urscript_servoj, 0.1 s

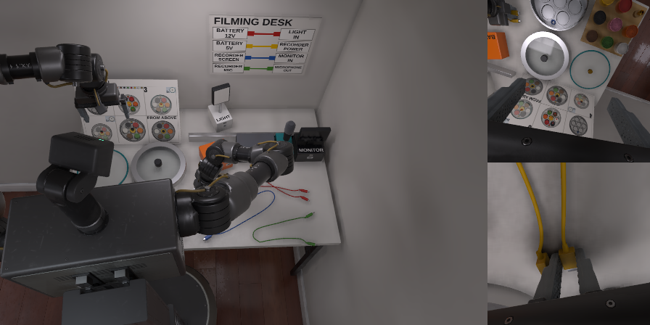R joints 52 48 -92 108 -58 -23 37, 359 -259 15, -4 21 -98, -98 -22 0, 20. L joints 131 2 -106 98 -69 39 -172, 456 10 475, 0 0 -100, 0 100 0, 110. Torso joints 941. Base. Camera -264 -220 1381, 47 -16 -87, -18 -98 8
servoj([0.9116, 0.8414, -1.6044, 1.8894, -1.0138, -0.4050, 0.6440]) # right
rq_move(210) # right
servoj([2.2906, 0.0284, -1.8569, 1.7068, -1.2011, 0.6775, -3.0102]) # left
rq_move(0) # left
set_torso([0.941])
set_base([0.000, 0.000, 0.0000])

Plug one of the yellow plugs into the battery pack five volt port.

servoj([0.9200, 0.8560, -1.5964, 1.9208, -1.0345, -0.4133, 0.7087]) # right
rq_move(233) # right
servoj([2.2908, 0.0283, -1.8560, 1.7081, -1.2012, 0.6772, -3.0087]) # left
set_base([0.000, 0.000, 0.0002])
